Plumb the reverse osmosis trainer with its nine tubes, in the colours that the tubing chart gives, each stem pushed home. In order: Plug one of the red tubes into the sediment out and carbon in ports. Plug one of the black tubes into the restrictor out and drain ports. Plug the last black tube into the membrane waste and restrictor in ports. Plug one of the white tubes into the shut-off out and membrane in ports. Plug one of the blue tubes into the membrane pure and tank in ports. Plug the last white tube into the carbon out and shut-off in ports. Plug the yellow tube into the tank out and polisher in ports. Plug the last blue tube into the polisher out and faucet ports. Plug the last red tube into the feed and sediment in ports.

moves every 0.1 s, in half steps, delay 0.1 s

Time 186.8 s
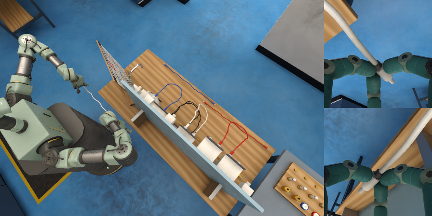C571 R422781306520597484568498573009t500484632i507507631m493508630e448694264 L327781403486597519427503432009t500516632i509493631m496491629e284694428

B500552500
B500547500
B501542500
B501536500
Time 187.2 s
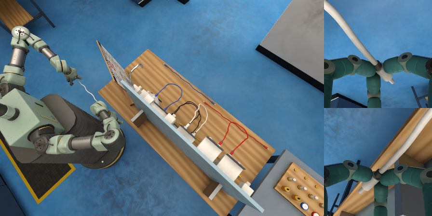C571 R407780321520597484568498573009t500484632i507507631m493508630e433694279 L312781417486597519427503432009t500516632i509493631m496491629e269694443

B500530499
B500524499
B500518500
B500511500
